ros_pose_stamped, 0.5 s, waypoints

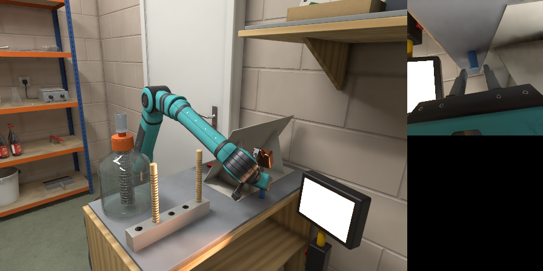R 856 125 62, -14 76 -64, -98 -17 0, 38. Camera 1347 -599 517, -72 63 -29, 65 76 1
pose: {position: {x: 0.8557, y: 0.1248, z: 0.0624}, orientation: {x: -0.693, y: 0.582, z: 0.327, w: 0.273}}
gripper: {position: 0.0381}

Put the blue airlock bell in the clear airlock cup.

pose: {position: {x: 0.8557, y: 0.1243, z: 0.0558}, orientation: {x: -0.693, y: 0.582, z: 0.326, w: 0.273}}
gripper: {position: 0.0141}
